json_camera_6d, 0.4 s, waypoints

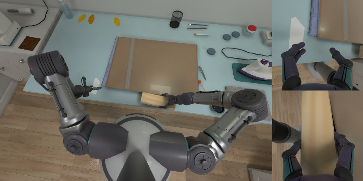R 153 65 730, -60 16 79, 24 -90 36, 60, tips 0 -35 96, 8 36 97, -8 36 97. L -238 -17 730, 38 -15 92, 93 2 -38, 50, tips 0 31 96, 8 -31 97, -8 -30 97. Camera 758, 0 -37 -93
{"right": {"position": [0.153, 0.065, 0.730], "rotation": [-0.766, -0.405, -0.499, 0.242, -0.901, 0.360], "gripper": 0.060, "thumb": [0.000, -0.035, 0.096], "index": [0.008, 0.036, 0.097], "middle": [-0.008, 0.036, 0.097]}, "left": {"position": [-0.238, -0.017, 0.730], "rotation": [-0.032, -0.989, -0.144, 0.926, 0.025, -0.377], "gripper": 0.050, "thumb": [0.000, 0.031, 0.096], "index": [0.008, -0.031, 0.097], "middle": [-0.008, -0.030, 0.097]}}

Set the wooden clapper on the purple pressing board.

{"right": {"position": [0.156, 0.056, 0.705], "rotation": [-0.753, -0.449, -0.481, 0.302, -0.885, 0.353], "gripper": 0.045, "thumb": [0.000, 0.001, 0.086], "index": [0.008, 0.005, 0.092], "middle": [-0.008, 0.006, 0.092]}, "left": {"position": [-0.238, -0.017, 0.730], "rotation": [-0.032, -0.989, -0.144, 0.926, 0.025, -0.377], "gripper": 0.051, "thumb": [0.000, 0.030, 0.096], "index": [0.008, -0.030, 0.097], "middle": [-0.008, -0.031, 0.097]}}
